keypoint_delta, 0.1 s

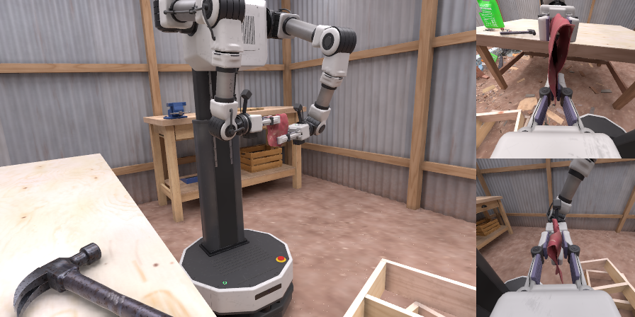R 113 90 987, 75 -1 66, 66 0 -75, 23. L 136 164 1007, -75 14 -65, -65 0 76, 2. Camera 1035, -1 22 98, 100 6 0

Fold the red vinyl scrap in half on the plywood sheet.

R500497500507501493495500507 L500500500503500496497500503
